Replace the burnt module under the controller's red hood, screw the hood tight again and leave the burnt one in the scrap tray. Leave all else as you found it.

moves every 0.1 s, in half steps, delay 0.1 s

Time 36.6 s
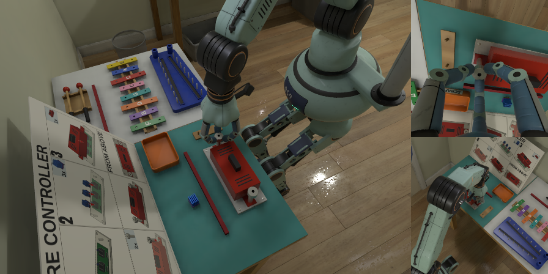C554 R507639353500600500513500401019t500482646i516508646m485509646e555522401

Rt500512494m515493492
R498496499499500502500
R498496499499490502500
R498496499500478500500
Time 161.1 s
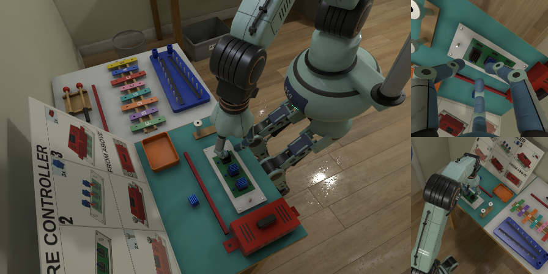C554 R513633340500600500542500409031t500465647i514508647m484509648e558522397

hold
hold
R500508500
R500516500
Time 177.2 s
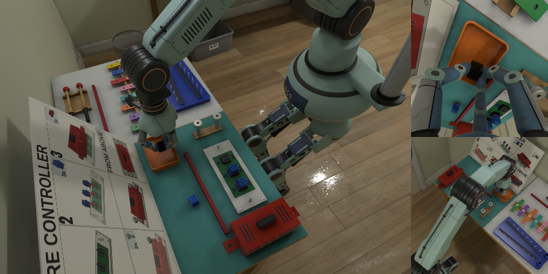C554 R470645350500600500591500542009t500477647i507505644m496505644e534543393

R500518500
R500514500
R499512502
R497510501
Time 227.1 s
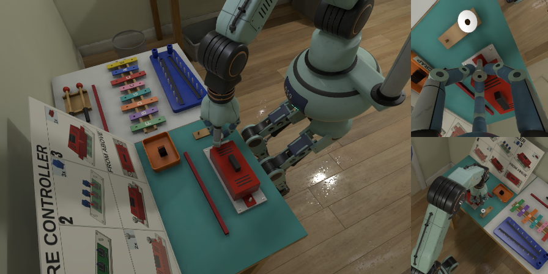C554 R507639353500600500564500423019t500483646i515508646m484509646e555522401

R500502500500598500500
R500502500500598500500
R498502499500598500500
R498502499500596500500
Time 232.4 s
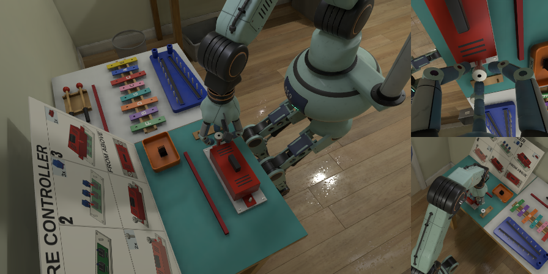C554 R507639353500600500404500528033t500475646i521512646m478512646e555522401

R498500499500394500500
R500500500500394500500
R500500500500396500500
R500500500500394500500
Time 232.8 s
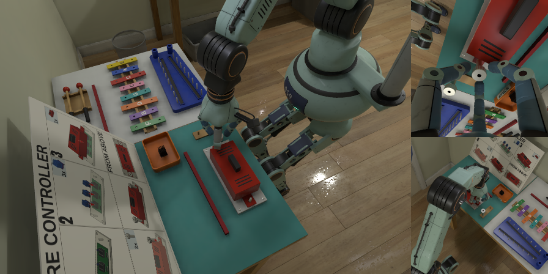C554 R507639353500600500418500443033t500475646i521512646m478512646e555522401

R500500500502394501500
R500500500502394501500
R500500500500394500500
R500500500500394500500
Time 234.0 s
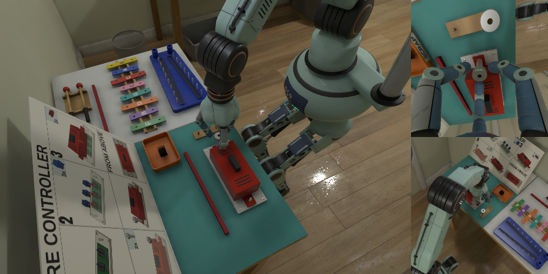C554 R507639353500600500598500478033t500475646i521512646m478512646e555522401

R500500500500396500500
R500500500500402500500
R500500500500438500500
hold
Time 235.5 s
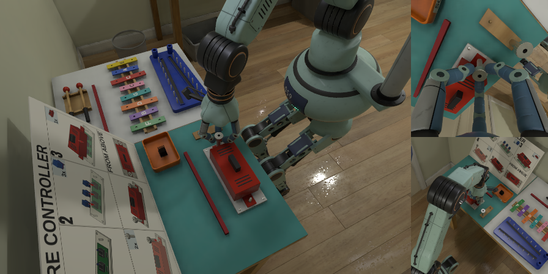C554 R507639353500600500585500552022t500481647i516509647m483510647e555522401

Rt500511495i488493493m511493494
R500500500t500515493i484491491m516491491
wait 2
R500498500500512500500m514491492
R500500500500524500500
R500500500500538500500
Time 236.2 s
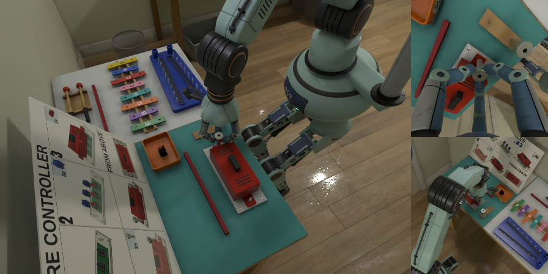C554 R507639353500600500589500546019t500483646i515509646m484509646e555522401

R502500501500552500500
R500498500500566500500
R500498500500578500500
R500500500500588500500
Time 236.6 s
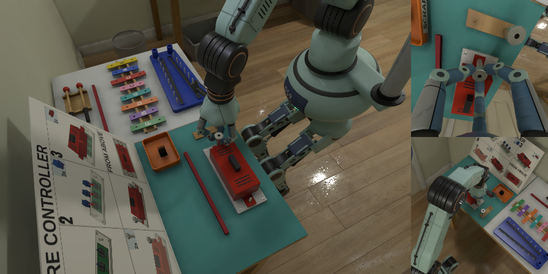C554 R507639353500600500599500513019t500483646i515509646m484509646e555522401

R500498500500596500500
R500498500500598500500
R500500500500598500500
R500498500500598500500
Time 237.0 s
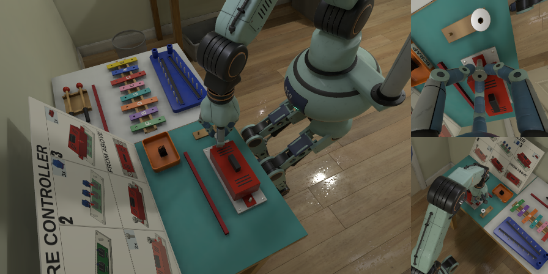C554 R507639353500600500584500446019t500483646i515509646m485509646e555522401

R500498500500598500500
R500500500500598500500m514490492
R498500499500598500500
R498500499500598500500
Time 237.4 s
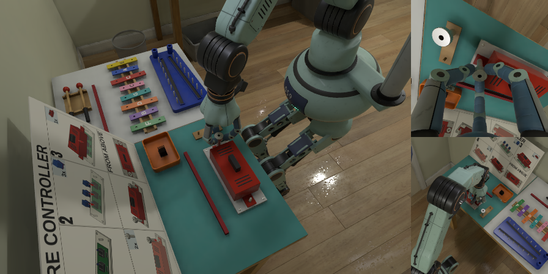C554 R507639353500600500525500403019t500483646i515509646m485509646e555522401

R498500499500598500500
R499500502500598500500
R499500502500598500500
R498500499500598500500m513489492
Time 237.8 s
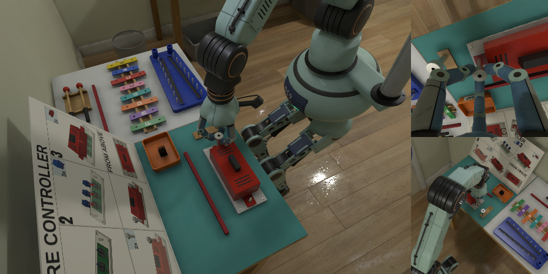C554 R507639353500600500445500417018t500483646i515508646m485509646e555522401

R497500501500598500500
R497498501500598500500
R499498502500600500500
R499500502499598502500
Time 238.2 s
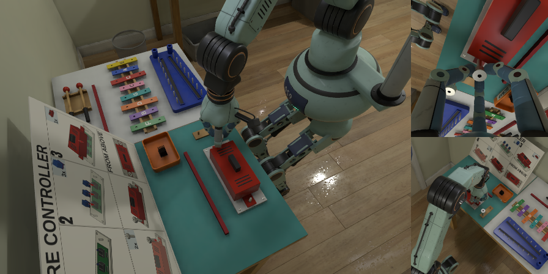C554 R507639353501600500403501476018t500483646i515508646m485508646e555522401

R499498502499598502500
R499498502500598500500
R499498502501598498500
R499498502500600500500
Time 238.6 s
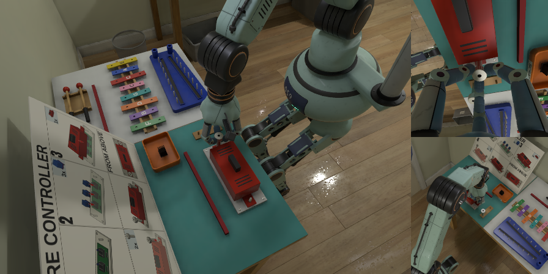C554 R507639353500600500412500548018t500483646i515508646m485508646e555522401

R499498502500598500500
R500498500500598500500
R500500500500598500500
R499498502500598500500
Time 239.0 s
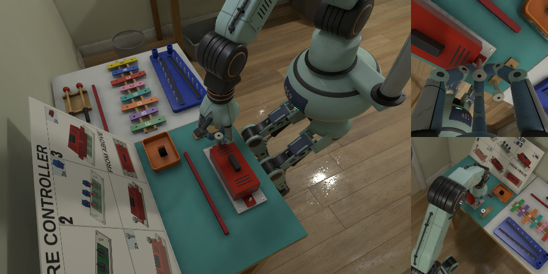C554 R507639353500600500460500592018t500483646i515508646m484508646e555522401

R499498502500598500500
R502500501502598501500
R502500501500592500500
R500500500500558500500
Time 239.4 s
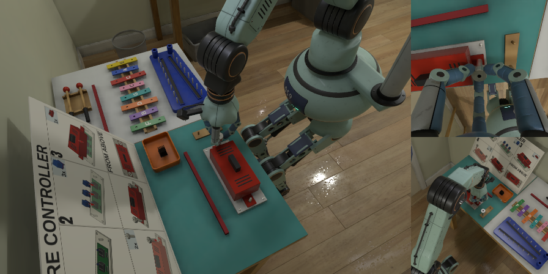C554 R507639353500600500541500591018t500483646i515508646m484508646e555522401

hold
hold
hold
Rt500507497i493496496m507495496
Rt500499500i500499500m501500500
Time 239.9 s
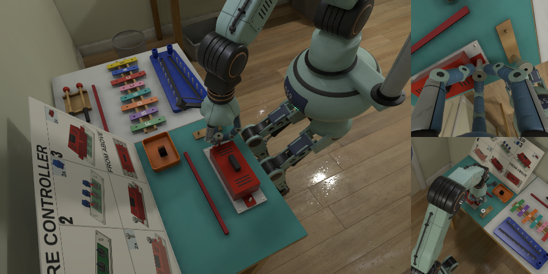C554 R507639353500600500555500583021t500482647i516509646m483509646e555522401

Rt500498500i502501500m498501500
Rt500496500i503502500m497502500
Rt500494500i505503500m495503500
Rt500494500i505503500m495503500
Rt500496500m497502500
Rt500499500m499501500
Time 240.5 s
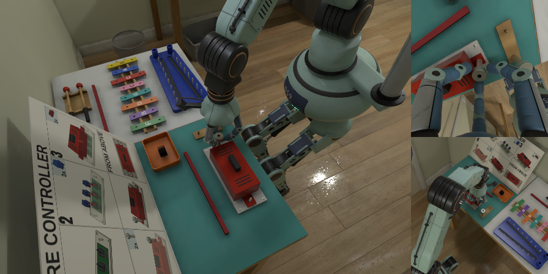C554 R507639353500600500555500583031t500476647i520511646m479511646e555522401

hold
hold
R502502501500494500500
R500500500500484500500
R498500499500470500500
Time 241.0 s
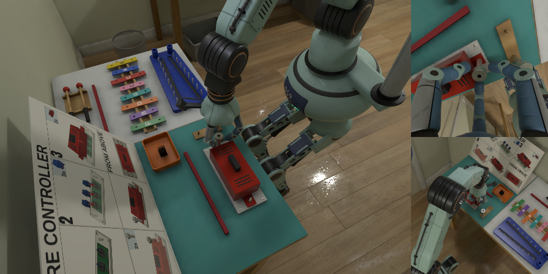C554 R507640353500600500552500585034t500475647i522513646m478512646e555522401

R500500500500456500500
R500500500500442500500
R500500500500426500500
R499500502500414500500
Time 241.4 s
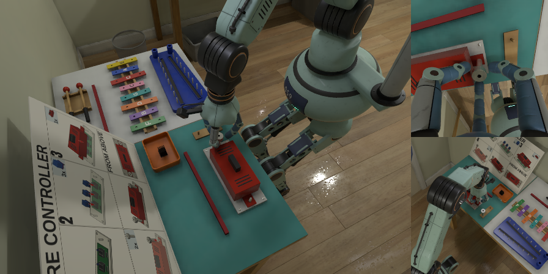C554 R507639353500600500517500599034t500475647i522513646m478512646e555522401

R499500502500404500500
R500500500500398500500
R500500500500394500500
R500500500500394500500
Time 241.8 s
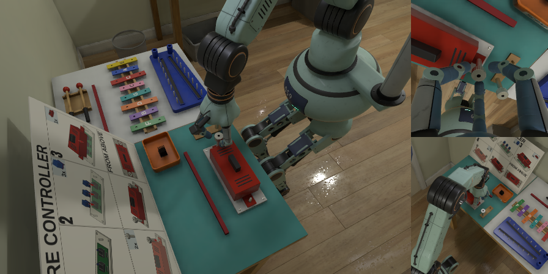C554 R507639353500600500455500589034t500475647i522513646m478512646e555522401

R500500500500394500500
R500500500500396500500
R500500500500394500500
R500500500500394500500
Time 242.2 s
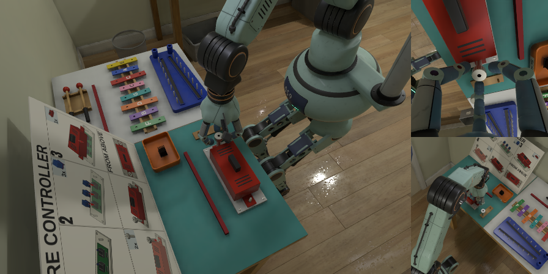C554 R507639353500600500404500529034t500475647i522513646m478512646e555522401

R500500500500394500500
R500500500500394500500
R500500500502396501500
R500500500502396501500
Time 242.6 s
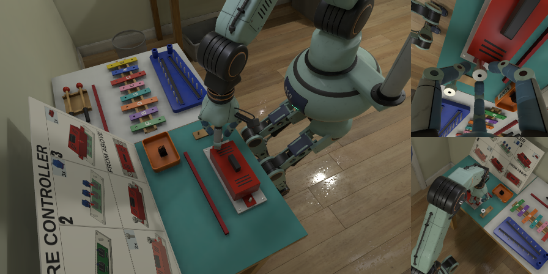C554 R507639353500600499413500451034t500475647i522513646m478512646e555522401

R500500500500394500500
R500500500500394500500
R500500500500394500500
R501500498500394500500
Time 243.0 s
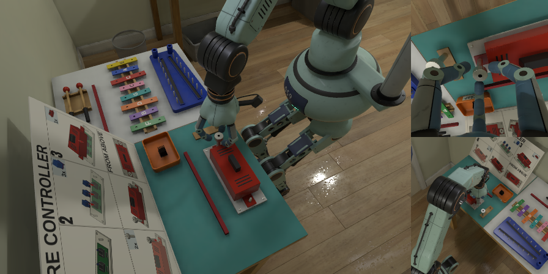C554 R507639353500600500474500404034t500475647i522513646m478512646e555522401

R500500500500394500500
R500500500502394501500
R500500500502394501500
R500500500500394500500
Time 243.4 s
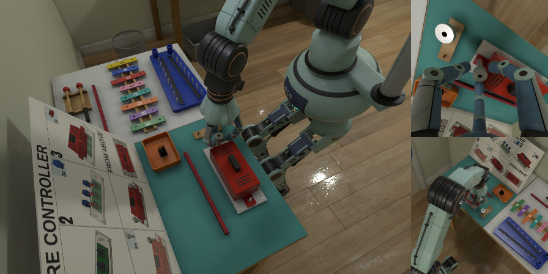C554 R507639353500600500551500414034t500475647i522513646m478512646e555522401

R500500500500394500500
R500500500500396500500
R500502500500394500500
R500502500500394500500
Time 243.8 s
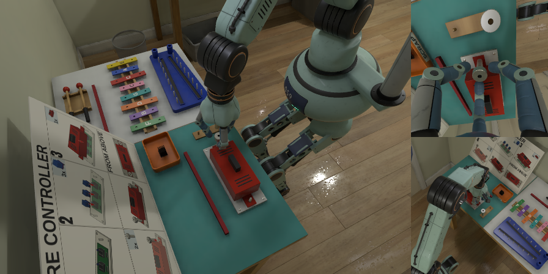C554 R507639353500600500597500478034t500475647i522513646m478512646e555522401

R500500500500394500500
R500498500500420500500
R500498500500462500500
R500500500
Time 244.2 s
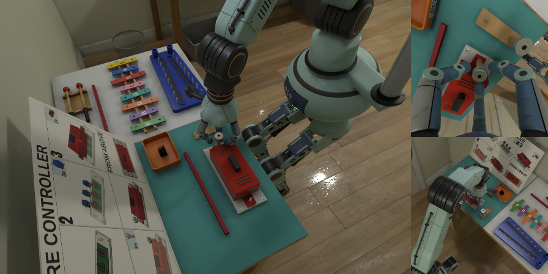C554 R507639353500600500588500548034t500475647i522513646m478512646e555522401

hold
hold
Rt500505500i496498500m504498500
hold
Rt500505500
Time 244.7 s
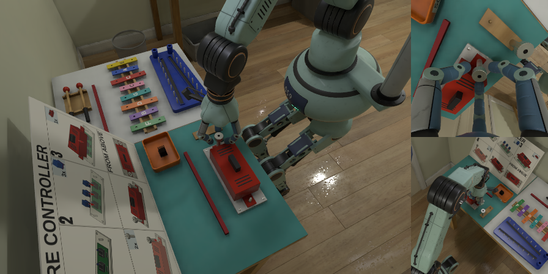C554 R507639353500600500586500552033t500476647i521512646m479512646e555522401

Rt500505500i496498500m504498500
Rt500505500i496498500m504498500
Rt500503500i496498500m504498500
Rt500500499i496497500m500501500
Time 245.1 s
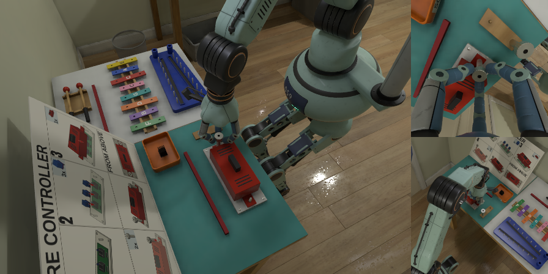C554 R507639353500600500586500552022t500482647i517510646m483510647e555522401

Rt500506497i495497497m506497497
Rt500511495i489493494m512493494
Rm512493494
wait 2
R502500501500510500500
R502500501500524500500
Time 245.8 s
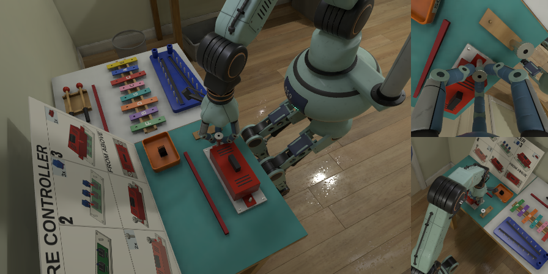C554 R507640353500600500586500551019t500483647i515509646m484509646e555522401

R500500500500540500500
R500500500500552500500t500511495i488494493m512492493
R500500500500566500500t500510496i489495495m510492495
R500498500500578500500
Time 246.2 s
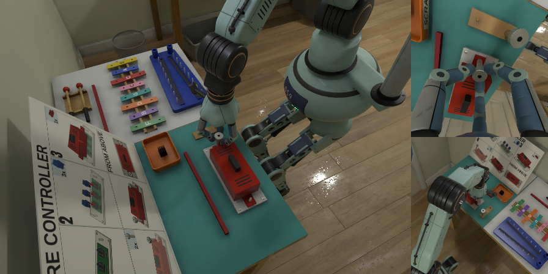C554 R507640353500600500598500520019t500483647i515508646m485510646e555522401

R500498500500588500500i488495494m510492494
R500500500500594500500t500512495i486493493m512491493
R500500500500598500500t500513494i485492492m514489492
R500500500500598500500i484492491m515489491
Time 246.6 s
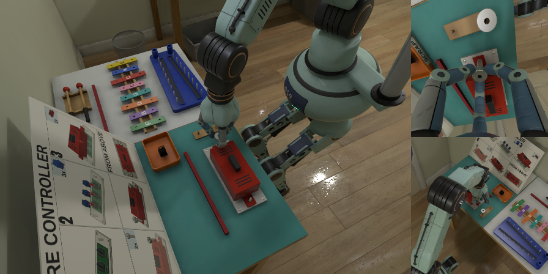C554 R507640353500600500589500454019t500483647i515509646m485510646e555522401

R500500500500598500500
R500498500500598500500
R500498500500598500500
R500500500500598500500
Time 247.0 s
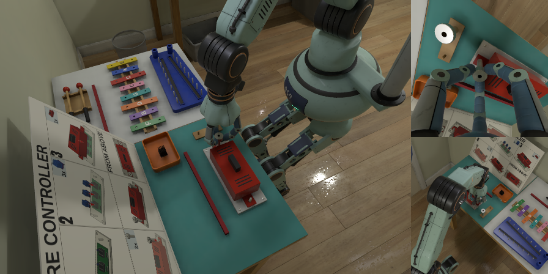C554 R507640353500600500534500406019t500483647i515509646m485509646e555522401

R500500500500598500500
R500498500500598500500
R500498500498598499500
R498498499498598499500
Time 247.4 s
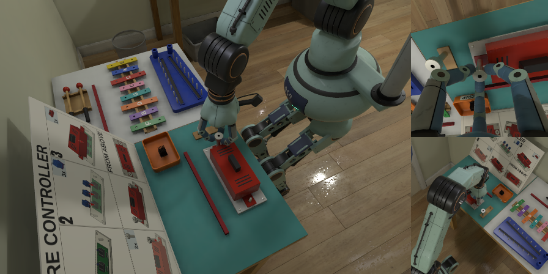C554 R507640353500600500461500408019t500483647i515509646m485509646e555522401

R498498499500598500500
R500498500500598500500m514489492
R500498500500598500500
R497498501500598500500
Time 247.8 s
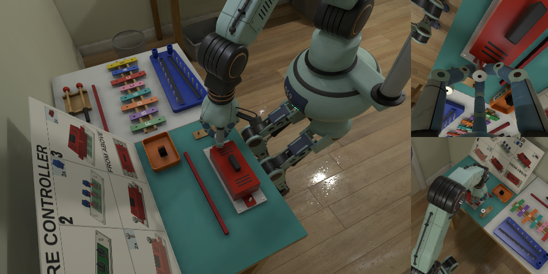C554 R507640353500600500409500459019t500483647i515509646m485509646e555522401

R497498501500598500500
R499498502500598500500
R499498502500598500500
R499498502500596500500
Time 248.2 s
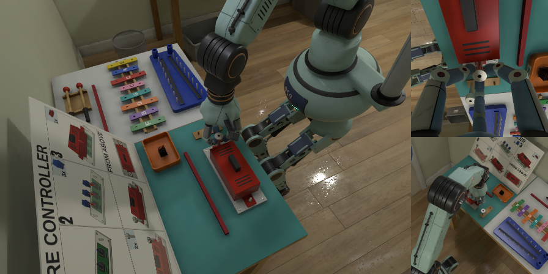C554 R507640353501600500408500540019t500483647i515509646m485509646e555522401

R499498502500598500500
R499498502500600500500
R499498502502600501500
R499498502502598501500
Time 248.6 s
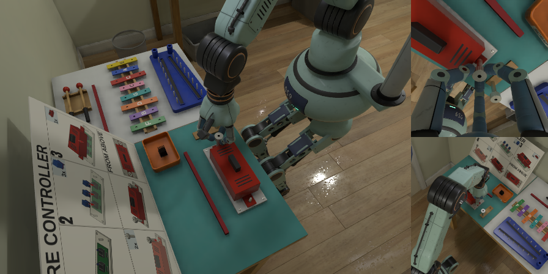C554 R507640353501600500460500592019t500483647i515508646m485509646e555522401

R502498501499598502500
R502498501499598502500i484493491m514489491
R502498501500598500500
R502498501500592500500
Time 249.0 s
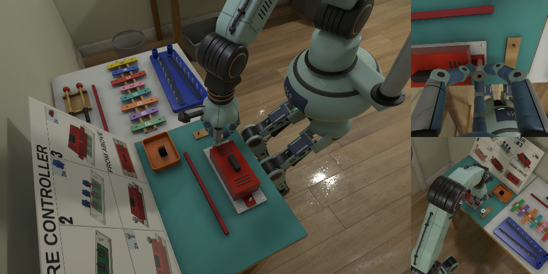C554 R507640353500600500532500595019t500483647i515509646m484509646e555522401

R502498501500558500500
R502498501500520500500
hold
hold
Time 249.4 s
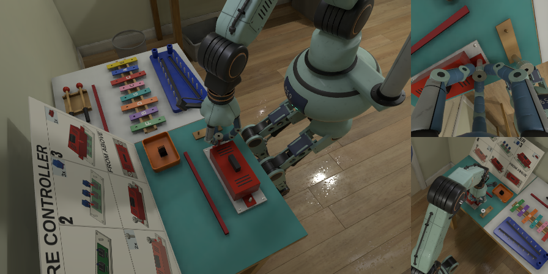C554 R507640353500600500556501583019t500482647i515509646m484509646e555522401

Rt500510495i488494494m510492494
Rt500504498i496498498m504497498
Rt500499500i501501500m499501500
Rt500497500i503502500m497502500
Rt500495500i504503500m496502500
Rt500493499i506504500m494503500
Ri504502500m496502500
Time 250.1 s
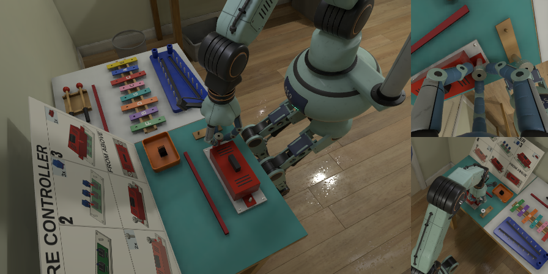C554 R508639353500600500556500583029t500477647i519511646m480511646e555522401

Rt500498500
Rm500501500
R498502499
R498502499500498500500
R500502500500488500500
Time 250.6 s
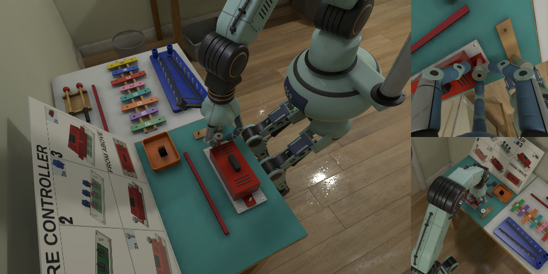C554 R507640353500600500556500583034t500475647i522512646m478513646e555522401

R502500501500476500500
R500500500500462500500
R500500500500448500500
R499500502500434500500
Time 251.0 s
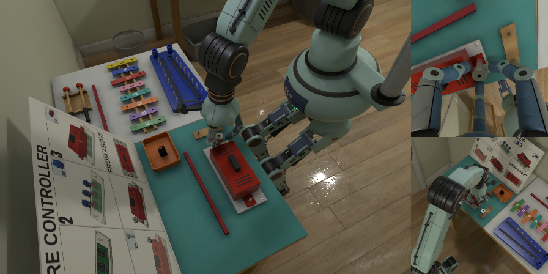C554 R507640353500600500540500591034t500475647i522512646m479513646e555522401

R500498500500422500500
R500500500500408500500
R500500500500400500500
R500500500500396500500
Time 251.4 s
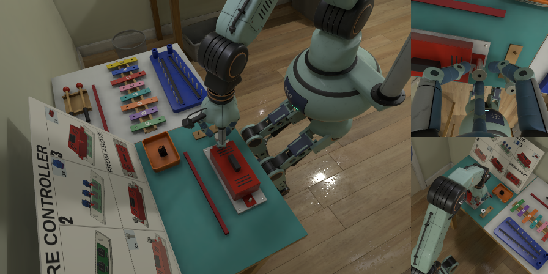C554 R507640353500600500473500596034t500475647i522512646m479513646e555522401

R500500500500394500500
R500500500500394500500
R500500500500394500500
R500500500500392500500
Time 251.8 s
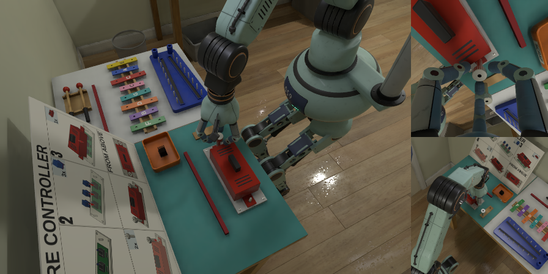C554 R507640353500600500412500548034t500475647i522512646m479513646e555522401

R500500500500396500500
R500500500500396500500
R500500500500394500500
R500500500500394500500
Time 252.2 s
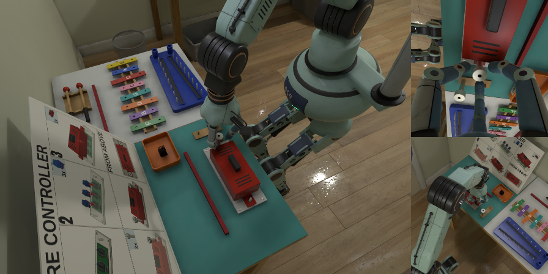C554 R507640353500600500405500470034t500475647i522512646m479513646e555522401

R498500499500394500500
R498500499500396500500
R500500500502394501500
R499500502502392501500
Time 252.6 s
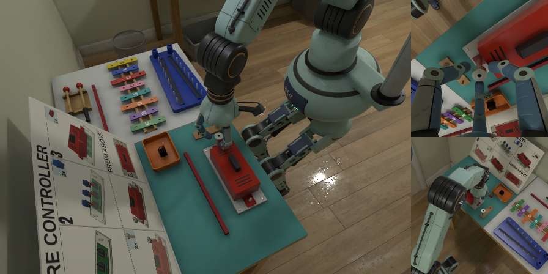C554 R507640353500600500446500416034t500475647i522512646m479513646e555522401

R500500500500394500500
R500500500500396500500
R502500501500394500500
R502500501500392500500
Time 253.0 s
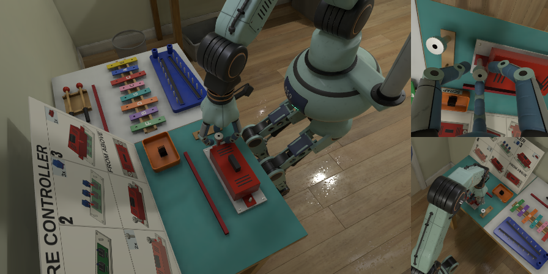C554 R507640353500600500533500406034t500475647i522512646m479513646e555522401

R500500500500394500500
R500500500500396500500
R500500500500394500500
R500500500500394500500
